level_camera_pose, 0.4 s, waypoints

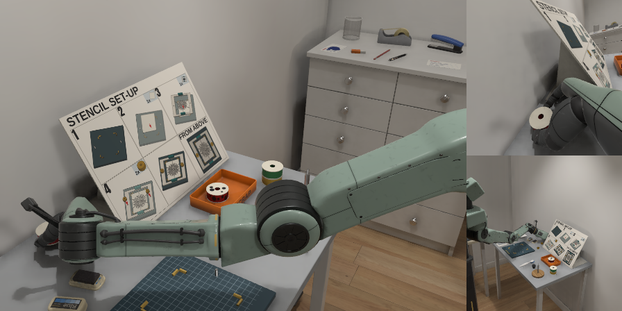R -391 625 751, -73 64 25, 33 0 95, 30, tips 20 23 149, 20 90 150, 8 52 80, -13 49 72. Camera 658, 0 50 86, 100 0 0
R402656438427564525533500595030t500500500i500500500m500500500r500500500

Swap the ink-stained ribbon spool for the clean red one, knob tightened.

R402652434427564525533500595016t500513498i501486498m500501496r500502495
